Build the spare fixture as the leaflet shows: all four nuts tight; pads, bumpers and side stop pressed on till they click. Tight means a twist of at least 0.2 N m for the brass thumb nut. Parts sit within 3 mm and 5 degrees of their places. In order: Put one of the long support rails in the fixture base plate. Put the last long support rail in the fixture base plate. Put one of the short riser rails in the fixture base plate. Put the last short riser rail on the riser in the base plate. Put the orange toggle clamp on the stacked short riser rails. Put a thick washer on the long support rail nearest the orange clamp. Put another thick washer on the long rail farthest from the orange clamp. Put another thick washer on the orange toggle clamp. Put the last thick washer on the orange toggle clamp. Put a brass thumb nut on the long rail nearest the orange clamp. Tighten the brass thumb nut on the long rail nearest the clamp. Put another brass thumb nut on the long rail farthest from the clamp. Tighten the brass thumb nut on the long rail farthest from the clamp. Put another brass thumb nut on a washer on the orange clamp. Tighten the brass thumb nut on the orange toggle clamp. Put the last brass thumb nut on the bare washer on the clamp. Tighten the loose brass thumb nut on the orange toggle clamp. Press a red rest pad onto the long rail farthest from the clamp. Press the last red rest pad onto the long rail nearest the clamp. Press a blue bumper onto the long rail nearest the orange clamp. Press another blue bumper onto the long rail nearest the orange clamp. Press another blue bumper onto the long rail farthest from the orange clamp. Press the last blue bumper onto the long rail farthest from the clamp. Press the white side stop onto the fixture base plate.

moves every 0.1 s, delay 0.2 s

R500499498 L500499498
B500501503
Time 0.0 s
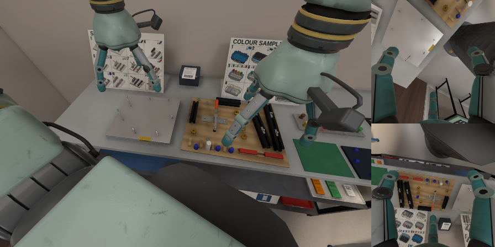C552 R539553294500600500414500550142t500418647i571541647m429541647e601493260 L466555334500600500587500450142t500582647i571459647m429459647e402492305 E530552

B500502510
R500499499 B499505520
B498508530
B498510539
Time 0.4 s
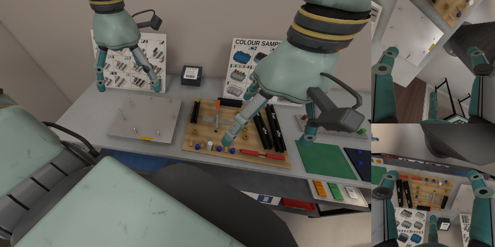C552 R539553294500600500414500550142t500418647i571541647m429541647e600493260 L465555334500600500587500450142t500582647i571459647m429459647e400492306 E530552

B498512547
B497514556
B497516563
B497517569
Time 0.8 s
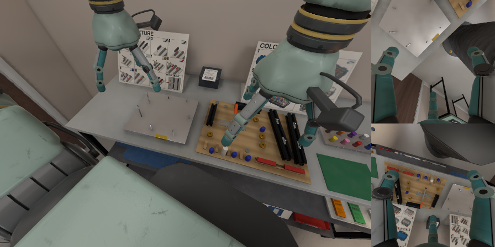C552 R539553294500600500414500550142t500418647i571541647m429541647e602493258 L466555334500600500587500450142t500582647i571459647m429459647e403492307 E530552

B496518573
B495519577
B495520580
B496521581
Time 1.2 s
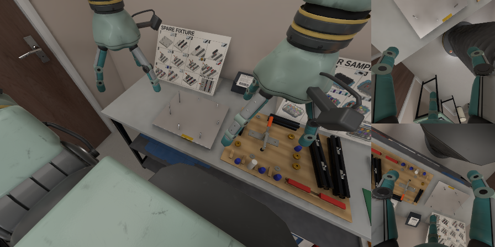C552 R539553293500600499414500550142t500418647i571541647m429541647e602493257 L466555334500600500587500450142t500582647i571459647m429459647e404492307 E530552

B496521580
L501498499 B496520579
B496519577
B496518572
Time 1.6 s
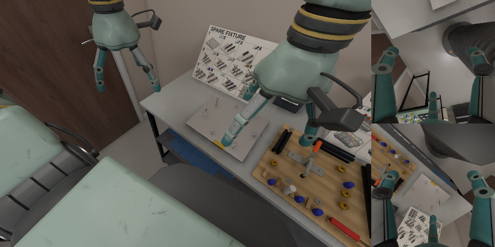C552 R539553293500600499414500550142t500418647i571541647m429541647e601493260 L466555334500600500587500450142t500582647i571459647m429459647e402492305 E530552

B496517567
B496515561
B497513554
B498511545
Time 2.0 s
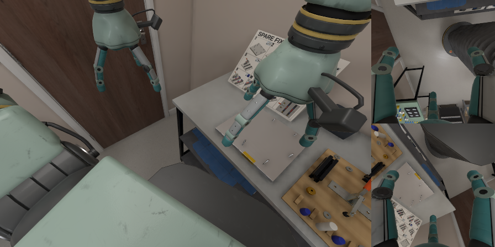C552 R539553293500600499414500550142t500418647i571541647m429541647e603493257 L466555334500600500587500450142t500582647i571459647m429459647e404492307 E530552

B499509537
B499507527
B499505517
B500502508
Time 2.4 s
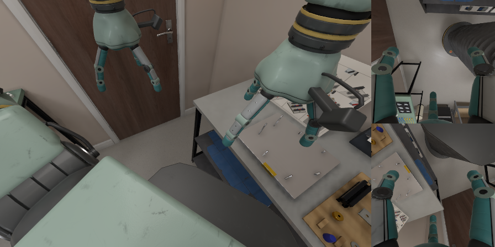C552 R539553293500600500414500550142t500418647i571541647m429541647e602493259 L466555334500600500587500450142t500582647i571459647m429459647e403492306 E530552

hold
hold
hold
hold
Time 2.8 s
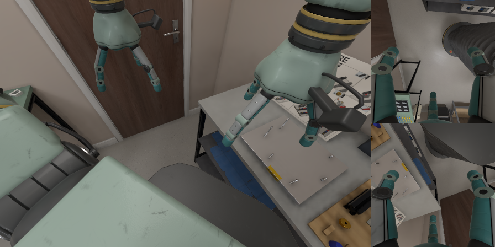C552 R539553293500600500414500550142t500418647i571541647m429541647e601493260 L466555334500600500587500450142t500582647i571459647m429459647e402492305 E530552

hold
E499500
E487499
E462498
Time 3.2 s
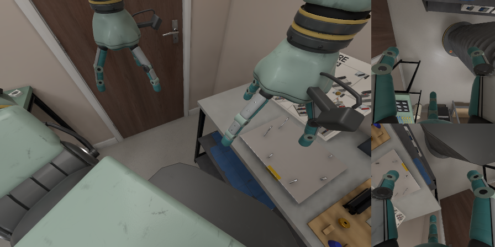C552 R539553294500600500413500550142t500418647i571541647m429541647e601493260 L466555334500600500587500450142t500582647i571459647m429459647e401492305 E530552

E430497
E398496
E373495
E356494
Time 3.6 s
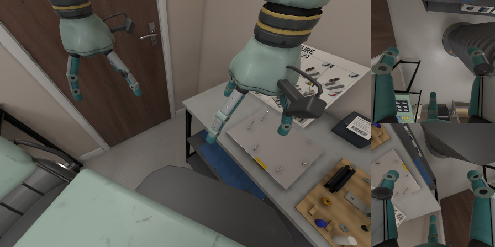C552 R523553300500600500404500528142t500418647i571541647m429541647e591494283 L442555322500600500596500472142t500582647i571459647m429459647e386492279 E516551

E349494
E353494
E369494
E394495
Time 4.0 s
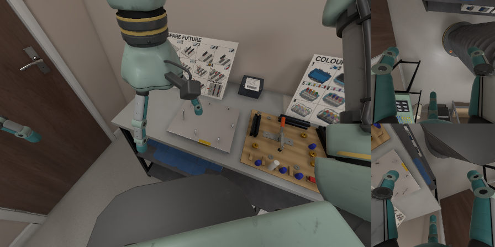C550 R478554299500600500406500466142t500418647i571541647m429541647e543494325 L400555269500600500594500534142t500582647i571459647m429459647e381493201 E480550

E428497
hold
hold
hold
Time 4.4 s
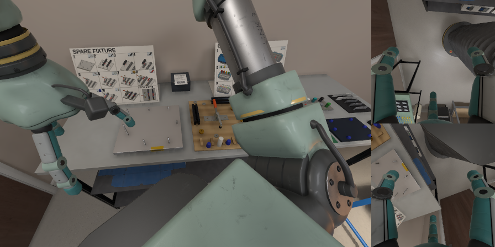C549 R454554285500600500425500434142t500418647i571541647m429541647e505494333 L393556228500600500575500567142t500582647i571459647m429459647e400493158 E458549

hold
hold
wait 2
R508501507500493500500
R516504516500486500500
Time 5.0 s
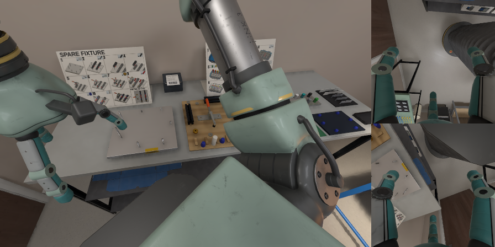C549 R453554284500600500427500432142t500418647i571541647m429541647e503494333 L393556226500600500573500568142t500582647i571459647m429459647e402493156 E457549

R525507527500479500500
R532509535500475500500
R538511542500472500500
R542511546500470500500t500504500i497498500m503498500
